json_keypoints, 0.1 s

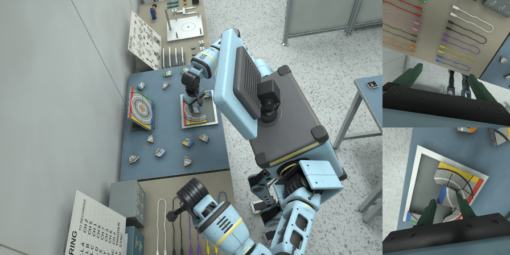R 331 -414 930, 1 0 -100, 89 46 1, 49. L 418 271 1172, -1 0 -100, 0 -100 0, 110. Base. Camera 372 616 2158, 1 -59 -80, -97 19 -15
{"right": {"points": [330.1, -414.0, 1050.0, 300.2, -429.9, 929.8, 361.7, -398.3, 930.2]}, "left": {"points": [419.1, 271.1, 1292.3, 418.3, 205.9, 1172.4, 418.3, 335.9, 1172.2]}, "base": [0.0, 0.0, 0.000]}

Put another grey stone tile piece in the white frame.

{"right": {"points": [289.1, -453.6, 1048.0, 262.4, -467.0, 928.1, 315.7, -440.4, 928.0]}, "left": {"points": [419.1, 271.2, 1292.3, 418.3, 206.1, 1172.3, 418.3, 336.1, 1172.2]}}
